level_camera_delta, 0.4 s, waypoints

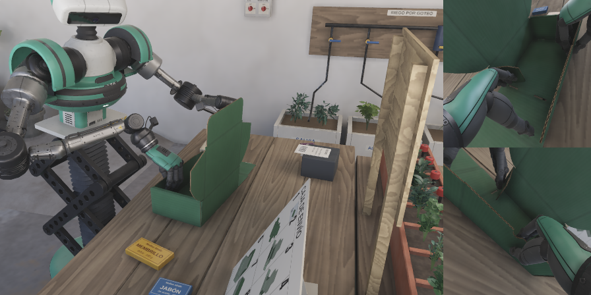R -152 581 1025, 0 100 0, 96 0 -26, 0, tips 16 39 124, 21 52 126, 6 50 125, -12 46 121, -28 48 110. L -14 580 1151, -29 95 -11, -36 0 93, 96, tips 15 12 123, 22 -105 124, 4 -107 125, -13 -107 122, -28 -104 102. Base. Camera 1406, 0 41 91, 100 0 0

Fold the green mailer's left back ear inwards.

R500504500500500501500t502534482i498479489m499490494r500496498l500500500 L498500483500499500500t500500500i500499499m500501499r500501500l500500500 B500500500
